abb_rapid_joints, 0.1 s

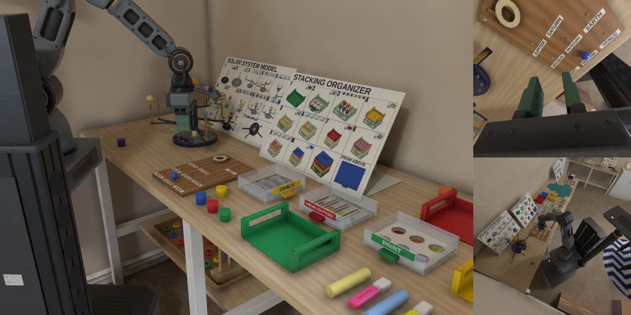R joints 77 18 118 0 44 15, 147 -382 916, 1 0 -100, -100 4 -1, 31. Torso joints 469. Base. Camera -1048 -607 1285, 93 6 -37, 5 -100 -2
MoveAbsJ [77.4,17.9,117.9,0.4,44.1,14.9], vmax, fine, tool0;
g_MoveTo 31.1;
Set_torso [469.3];
Set_base [0.0,0.0,0.0];

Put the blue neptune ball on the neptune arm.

MoveAbsJ [82.3,18.4,122.7,0.1,38.9,10.1], vmax, fine, tool0;
